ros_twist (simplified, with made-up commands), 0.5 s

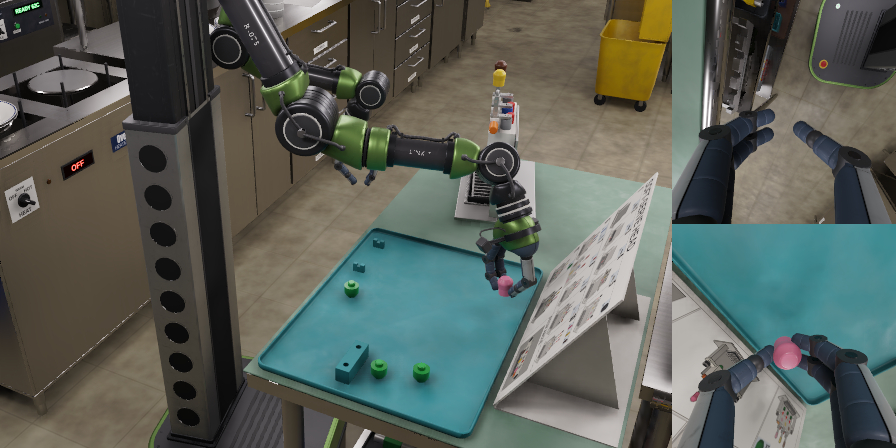R 626 -216 956, -3 3 -100, -74 67 4, 14, tips 0 -16 144, 12 17 146, -12 14 146. L 249 227 910, 19 1 -98, -98 -4 -19, 20, tips 0 19 145, 12 -18 147, -12 -18 147. Base. Camera 594 -1400 1772, -21 83 -51, 97 24 0

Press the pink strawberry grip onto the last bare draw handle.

right_twist: {linear: {x: -0.021, y: 0.147, z: 0.129}, angular: {x: 0.00, y: 0.03, z: 0.17}}
right_gripper: {position: 0.001}
right_thumb: {thumb_x: 0.000, thumb_y: 0.000, thumb_z: 0.000}
right_index: {index_x: 0.000, index_y: -0.004, index_z: -0.002}
right_middle: {middle_x: 0.000, middle_y: -0.002, middle_z: 0.000}
left_twist: {linear: {x: 0.000, y: 0.000, z: 0.000}, angular: {x: 0.00, y: 0.00, z: 0.00}}
left_gripper: {position: 0.021}
left_thumb: {thumb_x: 0.000, thumb_y: 0.000, thumb_z: 0.000}
left_index: {index_x: 0.000, index_y: 0.000, index_z: 0.000}
left_middle: {middle_x: 0.000, middle_y: 0.000, middle_z: 0.000}
cmd_vel: {linear: {x: 0.000, y: 0.000}, angular: {z: 0.000}}
